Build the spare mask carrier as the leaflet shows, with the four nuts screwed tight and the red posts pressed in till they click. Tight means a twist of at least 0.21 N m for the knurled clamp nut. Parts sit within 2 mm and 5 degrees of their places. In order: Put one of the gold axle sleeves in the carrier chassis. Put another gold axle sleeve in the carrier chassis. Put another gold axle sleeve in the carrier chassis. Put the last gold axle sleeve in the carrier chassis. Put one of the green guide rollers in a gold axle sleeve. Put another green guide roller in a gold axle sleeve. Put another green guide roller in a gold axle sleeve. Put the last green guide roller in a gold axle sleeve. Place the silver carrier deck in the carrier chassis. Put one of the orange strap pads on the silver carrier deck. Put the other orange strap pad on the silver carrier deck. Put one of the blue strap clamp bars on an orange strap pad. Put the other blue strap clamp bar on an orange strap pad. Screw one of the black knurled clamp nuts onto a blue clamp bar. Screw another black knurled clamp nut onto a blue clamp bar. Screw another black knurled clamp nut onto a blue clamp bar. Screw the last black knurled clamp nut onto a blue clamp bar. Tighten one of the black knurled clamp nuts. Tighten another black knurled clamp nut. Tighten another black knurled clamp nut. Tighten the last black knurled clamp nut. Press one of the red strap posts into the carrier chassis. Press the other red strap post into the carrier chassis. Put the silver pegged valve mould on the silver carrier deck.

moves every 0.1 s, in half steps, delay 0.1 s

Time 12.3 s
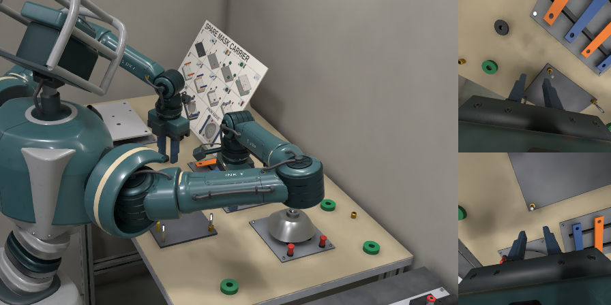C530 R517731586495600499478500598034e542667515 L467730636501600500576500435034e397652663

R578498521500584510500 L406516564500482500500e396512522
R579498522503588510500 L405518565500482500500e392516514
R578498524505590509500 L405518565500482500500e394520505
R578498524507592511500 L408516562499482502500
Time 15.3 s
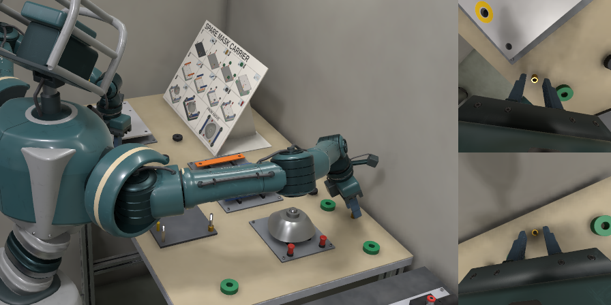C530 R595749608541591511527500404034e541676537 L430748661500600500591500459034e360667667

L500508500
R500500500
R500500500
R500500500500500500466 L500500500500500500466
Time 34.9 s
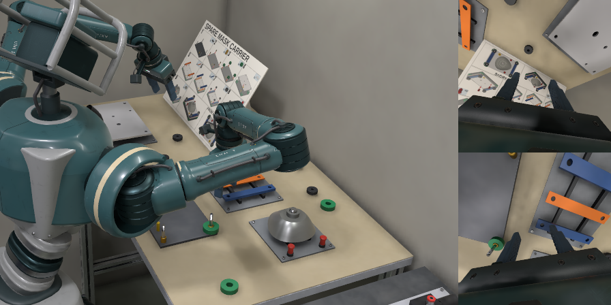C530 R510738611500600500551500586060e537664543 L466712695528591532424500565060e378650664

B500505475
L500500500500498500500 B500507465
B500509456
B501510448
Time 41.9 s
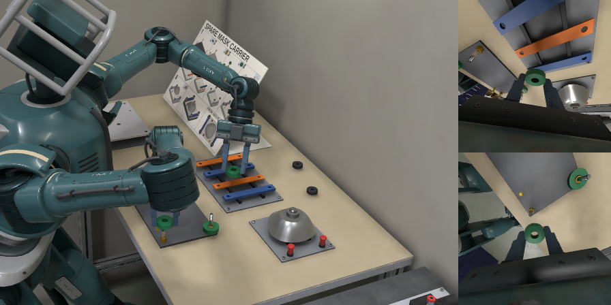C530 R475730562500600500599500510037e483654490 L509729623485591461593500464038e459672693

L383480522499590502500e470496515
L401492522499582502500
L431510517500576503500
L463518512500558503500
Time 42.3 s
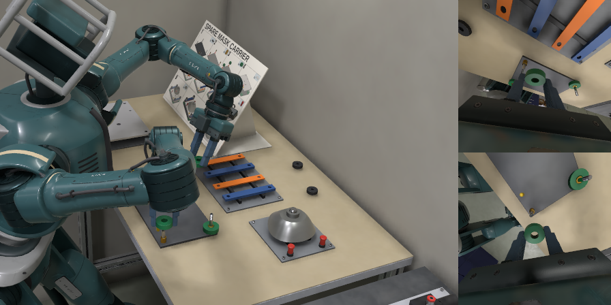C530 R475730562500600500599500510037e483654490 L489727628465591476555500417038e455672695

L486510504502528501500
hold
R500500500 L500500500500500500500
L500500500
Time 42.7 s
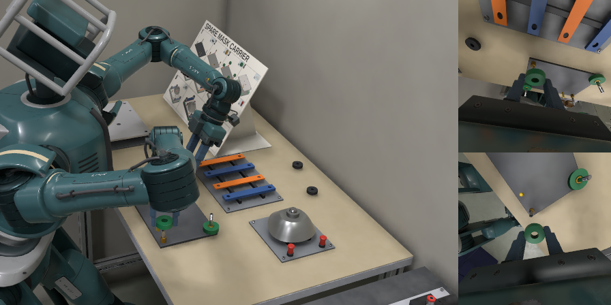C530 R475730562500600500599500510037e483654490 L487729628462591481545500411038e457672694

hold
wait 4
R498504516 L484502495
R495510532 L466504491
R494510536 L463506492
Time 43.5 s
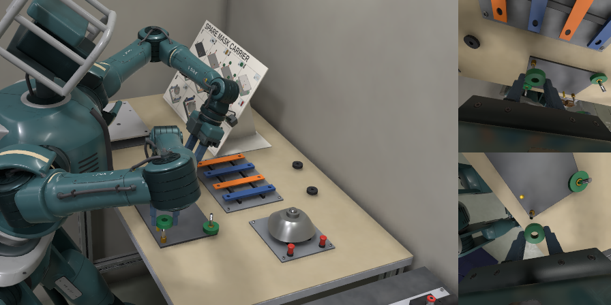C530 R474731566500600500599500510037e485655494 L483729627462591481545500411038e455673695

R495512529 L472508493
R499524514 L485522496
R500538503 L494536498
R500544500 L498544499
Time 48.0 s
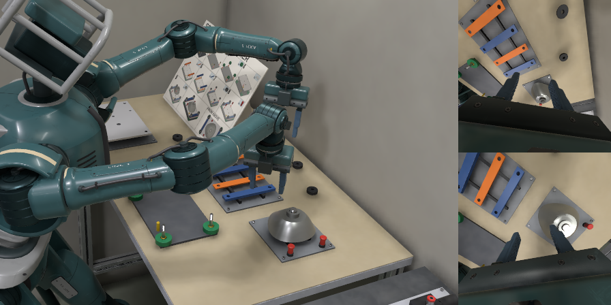C530 R532724599505598518597500477060e488666528 L542707641496598482597500477060e469659677

B474510559
B471511566
B468512572
B467513576
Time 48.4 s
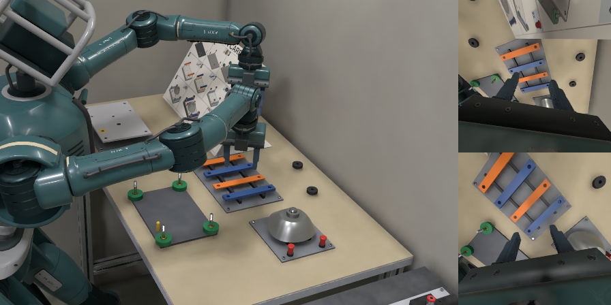C530 R513724627501598518600500496060e483666550 L515707670499598481600500495060e435659693

B466513578
B466513577
B466513576
B468512572
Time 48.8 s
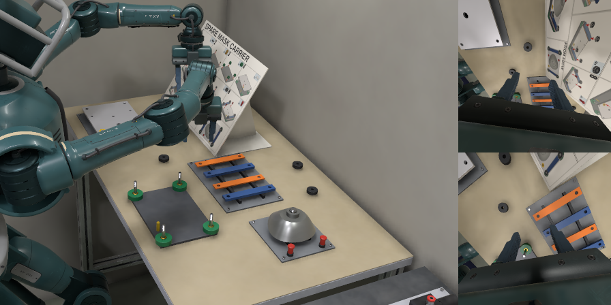C530 R481724657497598518598500519060e470666575 L473707699504598481598500518060e391659703

B472511565
B475510557
B479509549
B483507539
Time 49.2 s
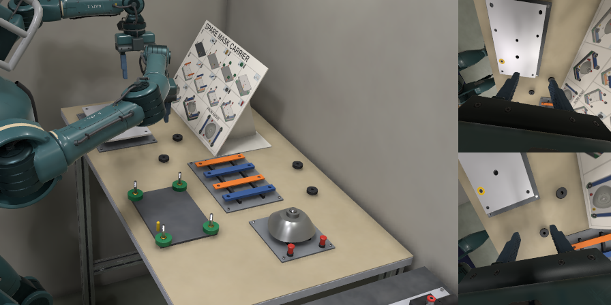C530 R451724675494598517593499537060e457666591 L436707715507598482593499537060e356659703

B488505528
B493503516
hold
hold
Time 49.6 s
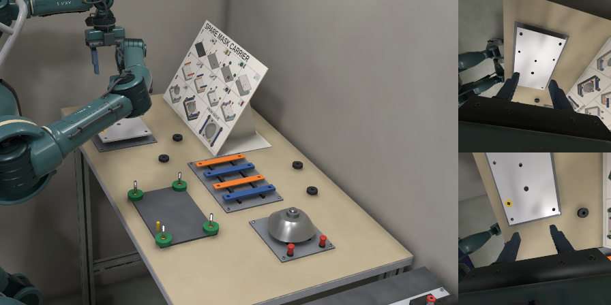C530 R439724680492598517590499544060e452666596 L420707719509598483590499543060e345659702

hold
hold
hold
R500524500 L494518511
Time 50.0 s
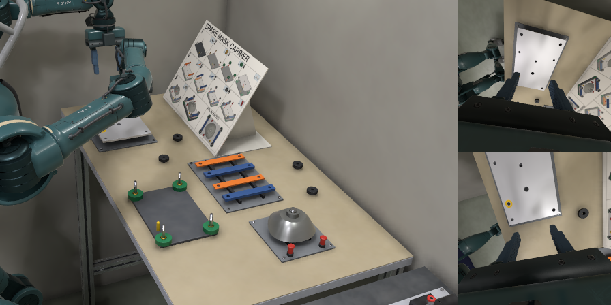C530 R439724680492598517590499544060e453666596 L421707719509598483590500543060e346659702

R500548503 L489540524
R501560506 L481566541
R502550504 L475582551
R500532500 L472590555
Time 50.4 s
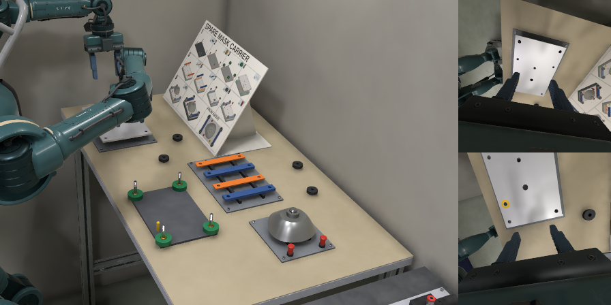C530 R439733681492598517590500544060e453672597 L418718725508598483590500543060e344665703

L474586553
L479566542
L486544530
L493522515
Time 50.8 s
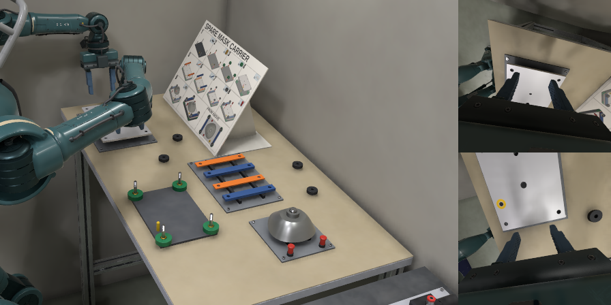C530 R439736681492598517590500544060e453672597 L413734735509598483590500543060e345673704

hold
hold
L500500500500498500500
L500500500
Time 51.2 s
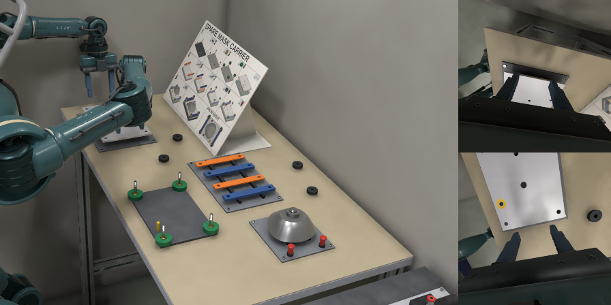C530 R439736680492598517590500544060e453672597 L412736737509598483590500544060e345673704

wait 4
L503498500
hold
hold
hold
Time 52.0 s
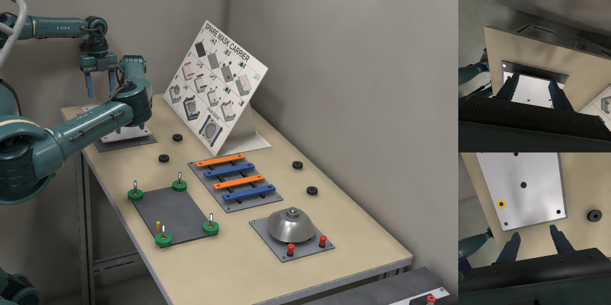C530 R439736680492598517590500544060e453672597 L412736736509598483590500544060e345673704

R500516497500498500500 L503524502
R501532496 L508548506502502501500
R501544496 L506554505
R501546496 L503542502
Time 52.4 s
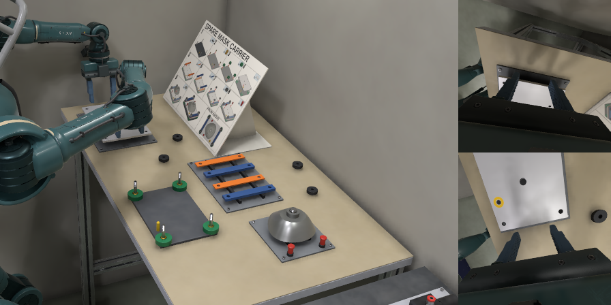C530 R439742680492598517589500545060e453675597 L414743737508598483590500543060e348677704

R498540496 L500524500
R498530499
R498516506 L504500495
R496504512 L506500489
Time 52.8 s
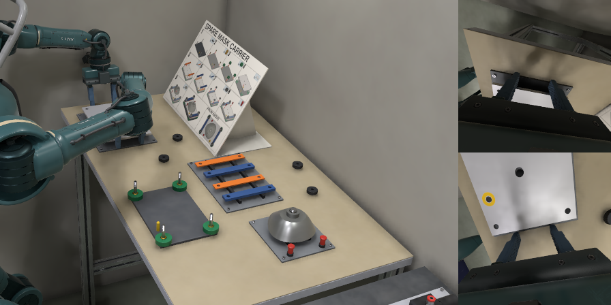C530 R439748680492598517589500545060e453679597 L414747737508598483590500543060e348679704

R492500514 L506500487
R492500514 L506500487
R490500515 L508500483e498490499
R488498519 L512500479
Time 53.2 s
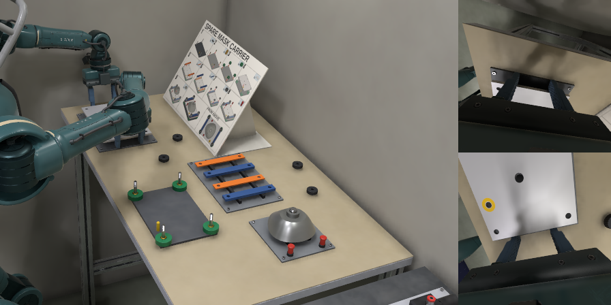C530 R439748681493599515589500545060e451679599 L414747736508599485590500544060e347678704

R488498519
hold
hold
R486490517 L515492478
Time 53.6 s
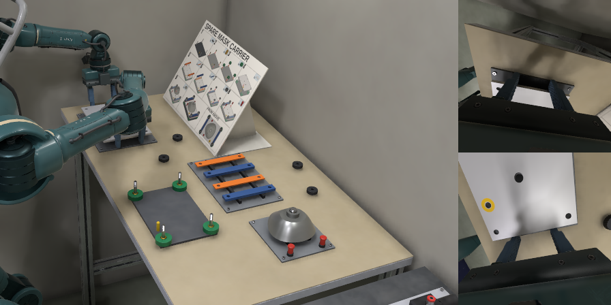C530 R439748682493599514589500545061e450679600 L414747736507599486589500545060e347677704

R486482517 L515482478
R486466517 L516468477
R486452514 L515458474
R488446506 L517450465
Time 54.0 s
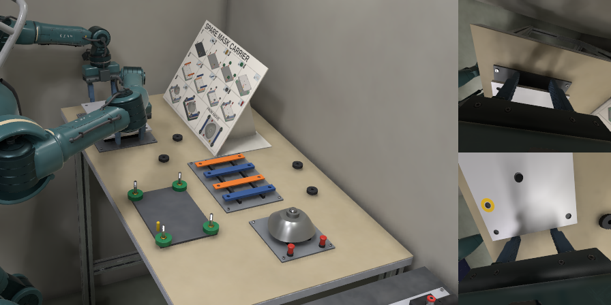C530 R439742681493599514589500545061e450677600 L414740736507599486590500545060e347675704

R492444494 L523450455
R501456473 L530462432492502497500
R510474455 L538476413
R515486443 L543488404
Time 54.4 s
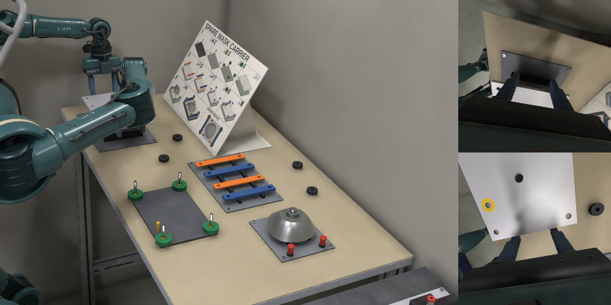C530 R442736673493599514589499545061e458671591 L417734727507599486589500545060e344671704

R514490440506500505500 L544492399494500498500
R514490440506498505500 L542494398e509486495
R514490440 L542494398e515486494
R514492440506498502500 L542494398494500495500e521486493
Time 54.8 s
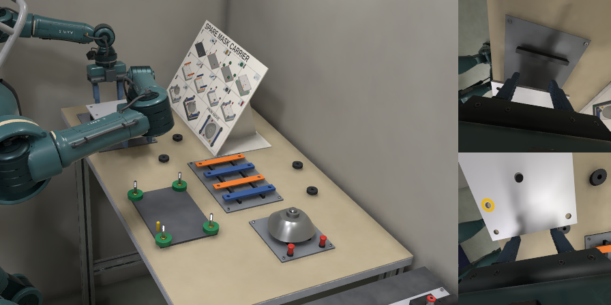C530 R449736654493599514589500546061e469668576 L424734708507599486589500545061e346668703

R514492440e530486432 L542494398494498495500e522488492
R514490440506496505500e526490431 L541494400
R514490440e523494429 L542494398
R514492440 L542494398495498496500
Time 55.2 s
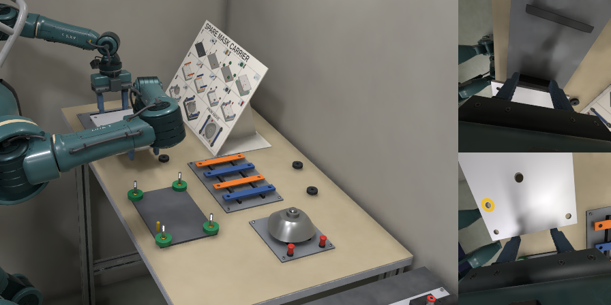C530 R456735638493599514589500546061e475666560 L430734692507599486589501546061e351666702

R514492440505496504500 L542492398
R514492440 L542492398494496495500
R514492440 L541492400
R514492440508494503500 L541492400
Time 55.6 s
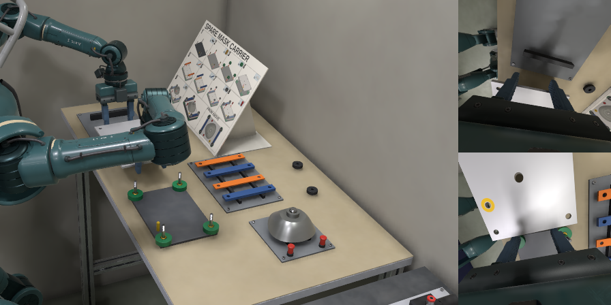C530 R462735624493599514588500547061e478666543 L435733677506599486589501547061e358664699

R514492440 L542492398495496493500
R513492441 L541492403
R512492446505494504500e492502435 L539492406e548488472
R509492456 L536494416494496495500e542488472
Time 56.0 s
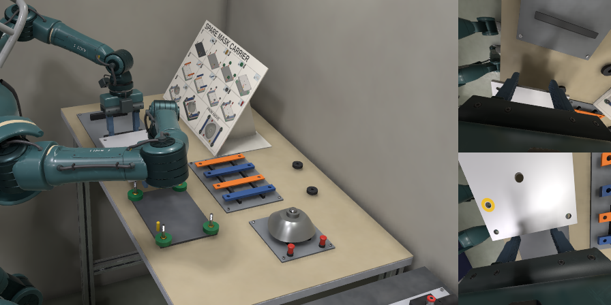C530 R468735608493599515588499548061e477668525 L441733661507599486588501547061e368662694

R504492465 L531492425
R499494479505494504500 L528492438493494492500
R496494489 L524492450
L520492462
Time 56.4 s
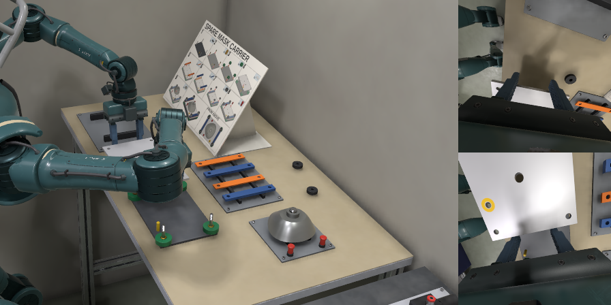C530 R472734599492599514587500548061e475669517 L444733652507599486588500548061e373661691

R486494512 L515494471494496495500
hold
hold
B500500498
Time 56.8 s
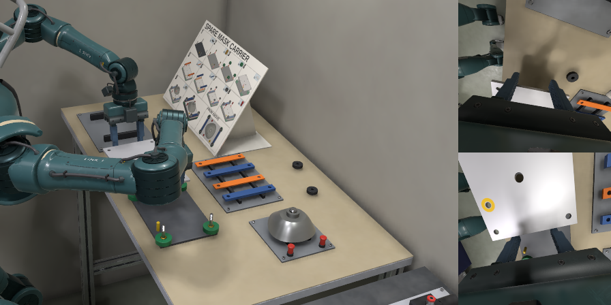C530 R472734598492599514587500548061e475669516 L444733651507599486588501548061e374661690

B500499489
L515492478 B499498476
B499497467
B499498471
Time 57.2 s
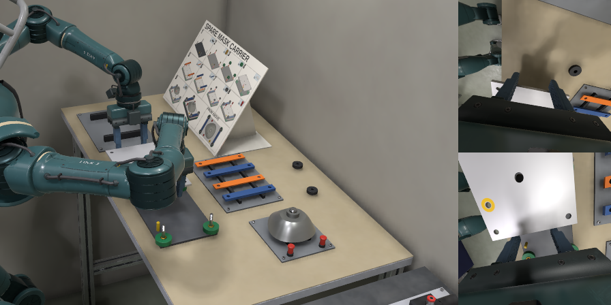C530 R473734591493599514590500543061e472669508 L449733645506599486591501542061e381661688

B499499485
hold
hold
hold
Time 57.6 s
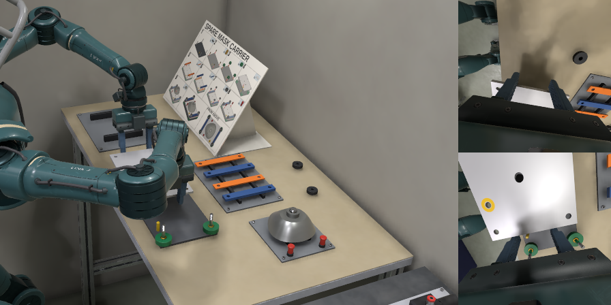C530 R474734587494599514591500541061e470669505 L450733642505599486592501540061e384661687

hold
hold
R487494513508494503500 L512494469
R492494504508492503500 L514494460494494495500
R495494491 L518492448
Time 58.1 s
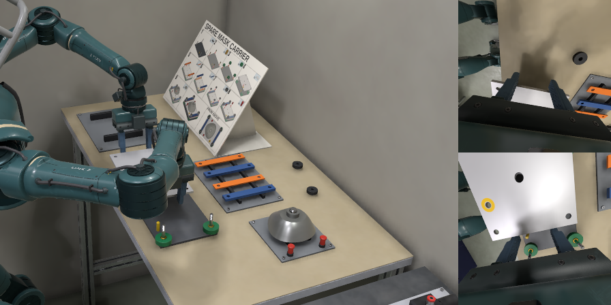C530 R474734586493599514591500541061e469670503 L450733641505599486591501540061e385661686

R498494480506492502500 L521490438494494495500
R501494470506492502500 L524490425492492494500
R503492461506490502500 L524490417
R501492460 L524490417494492495500
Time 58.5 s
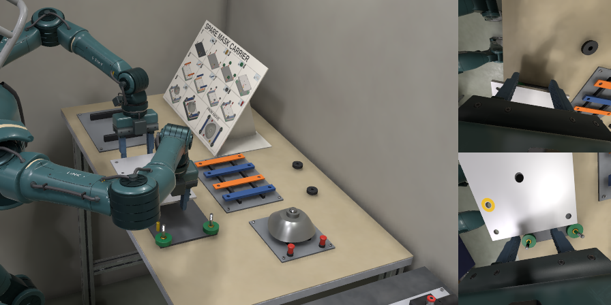C530 R477734577493599514590500543061e465672494 L452733632506599486591501542062e390660681

R500494467508492503500 L525490423
R496496479508492503500 L522490436
R493496489506492502500 L518492448492492494500
R489494504 L515492461
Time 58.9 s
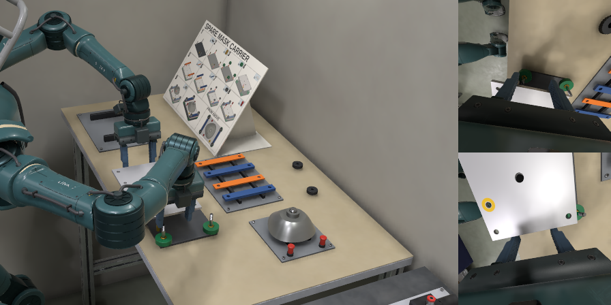C530 R480734567493599515590500544061e460674487 L454732621506599487590501543062e395660675

hold
hold
hold
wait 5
R490498523 L518496481
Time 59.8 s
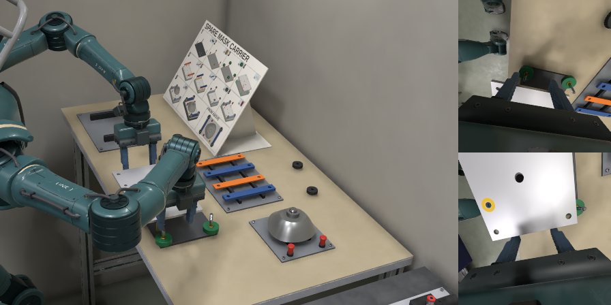C530 R481733566493599515590500544061e460674487 L455732620506599486590501544062e395660675

R496500525 L525498484
R506504528 L534500489
R515506532 L542502492495494493500
R518508535507492501500 L547504496
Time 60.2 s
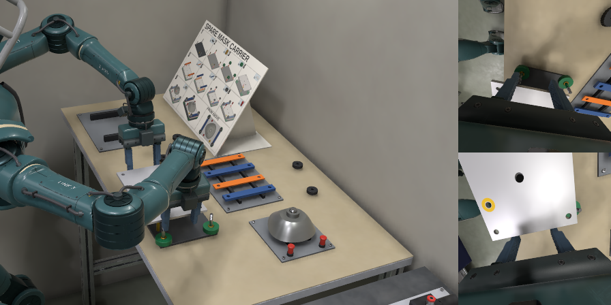C530 R485735568493599515590500544061e462674490 L459733622506599487590500544061e397662674

R520508536 L545506498
R511512531e514492524 L536508493
R500512526 L526510487
R491504521 L516504482
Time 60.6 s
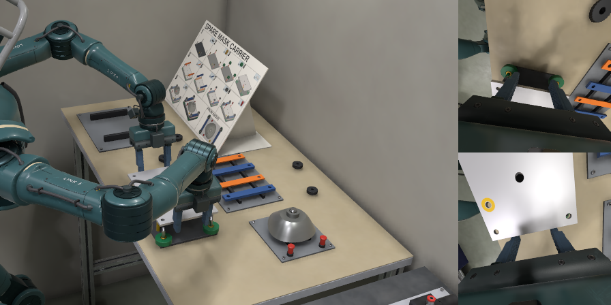C530 R491738571494599515590499545061e465673494 L465737625507599487590500544062e399666672

L513496480
hold
R485496519
hold
R485500519 L510498480
R485504519 L510504480
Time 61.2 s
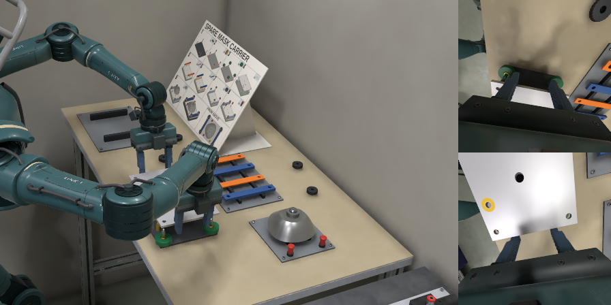C530 R491739571494599515590499544061e465673494 L465737625507599487590500544062e399666672

R485508519 L510506480
R485510519 L512506479
R486512517 L512508479
R486512517 L513508480
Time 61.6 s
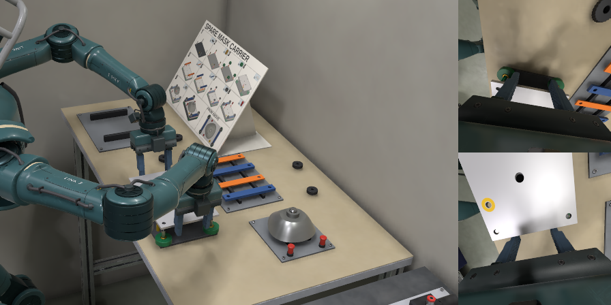C530 R491742571494599515590499545061e465674494 L465740625507599487590500544062e399668672

hold
R485498519 L510496480
hold
hold
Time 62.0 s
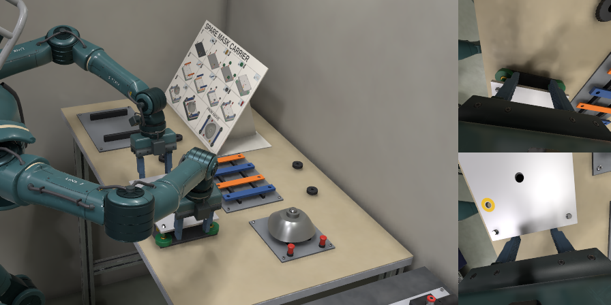C530 R491743571494599515590499545061e465675494 L465741625507599487590500544062e399668672

R484500518 L510498480
R482504519506494502500 L509502482494496495500
R482504519 L509502482
R481502518 L509500482
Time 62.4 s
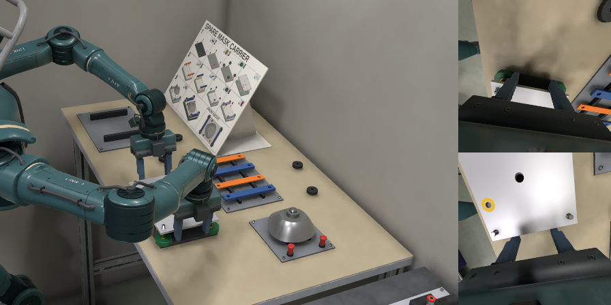C530 R490744571494599516590499544061e465675494 L465743625507599487590499544062e399669672

R481502518505494504500 L508500481
R481506518 L508504481
R484512518 L510510480e507502491
R486518517 L512516479
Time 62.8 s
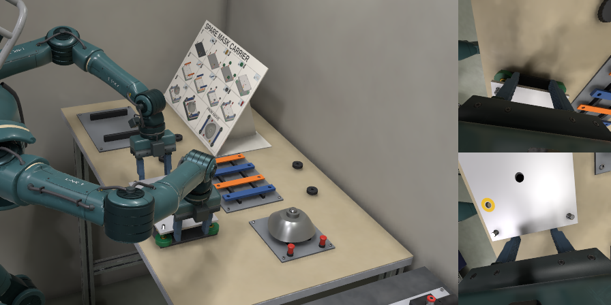C530 R490745571494599516590499544061e465675494 L465743625508599486590499544061e399669672

R489520517 L510518480
R489518517 L510516480
R488506519
hold
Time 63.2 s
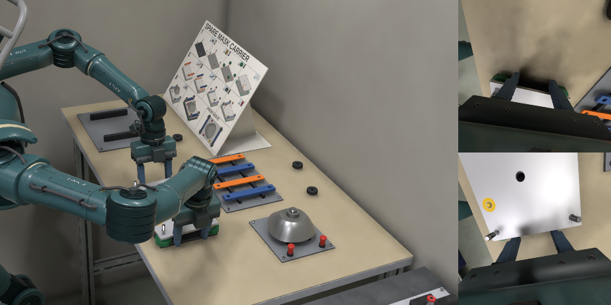C530 R490749571493599516589500545060e466676495 L465747625507599486590499544061e400670671

hold
R490494513 L507494485
R493494509 L506494489
R495496506 L503494492
R495496503 L501494496
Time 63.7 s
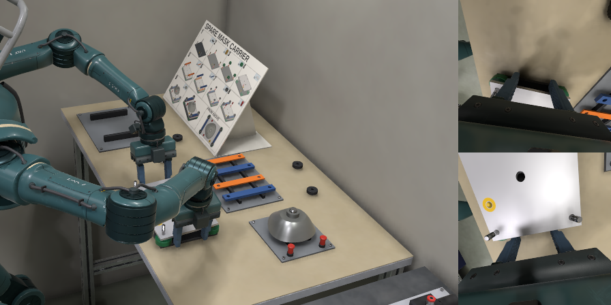C530 R490749571492598516589500545060e465676495 L465747625508599485590499544061e399670672

R496496502503496500500 L502496497
L501496498
R499496502
R499496502 L501496498
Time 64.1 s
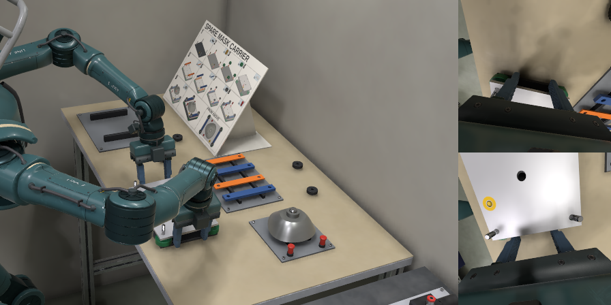C530 R490749571492598517589499546060e465676494 L465747625509598485589499545060e399670673

L500496500
R500496500
hold
hold
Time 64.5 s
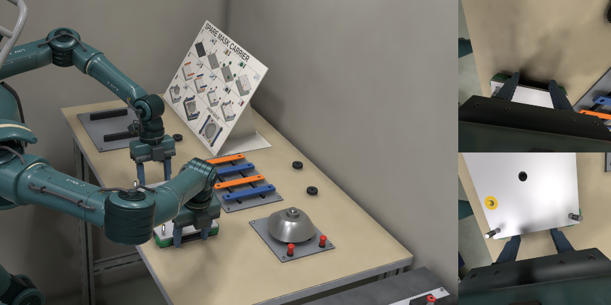C530 R490749571492598517588499547060e465676494 L465746625509598484589499545060e399670673

R499498502
hold
R499498502502500501475 L500500500500500500482
hold
hold
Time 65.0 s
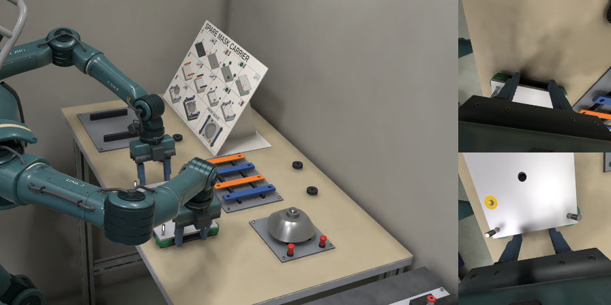C530 R490748571492598518589499546041e465676494 L465746625509598485589499545045e399670673

R497500500500498500500
hold
L501500498
R497498500 L500496500
R501484493 L497480508
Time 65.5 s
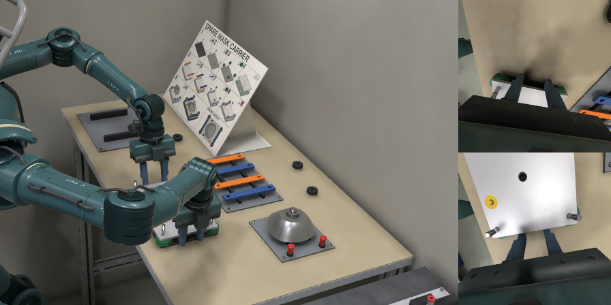C530 R490748571492598517588499547036e465676494 L465746625509598485589499545043e399670673

R502466491 L488464521
R497448510500506500500 L464466556502498501500
R488442541498512499500 L442478587503498502500
R478456577496524499500 L430488605506500505500
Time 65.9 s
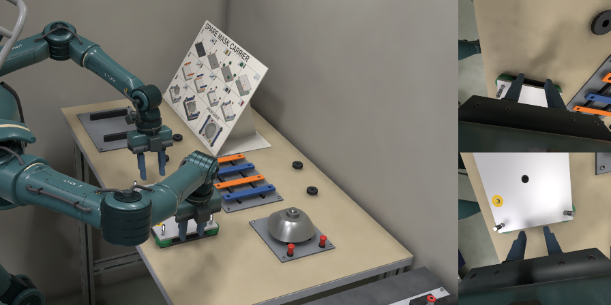C530 R490740572492598518590499544035e465674494 L460740633509599486589498546042e391665682

R471478602496536499500 L427494608506500505500e422480563
R468490612494544498500e537470598 L427496608508500506500
R468490612493546499500e531466609 L426496610508500506500
R468488612494550501500 L426496610508500506500
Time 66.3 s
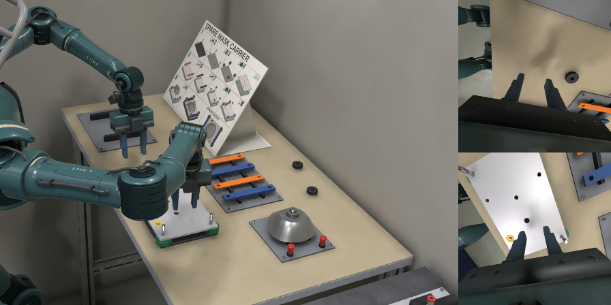C530 R482735597499599514599499514035e473668515 L442738660506599491589499546042e373662695

R466490614494552501500 L426496610508500506500
R466490611494552501500 L429494607508502506500
R466490611494554501500 L431496601508500506500
R466488611494556501500 L445496579508500506500e442496515
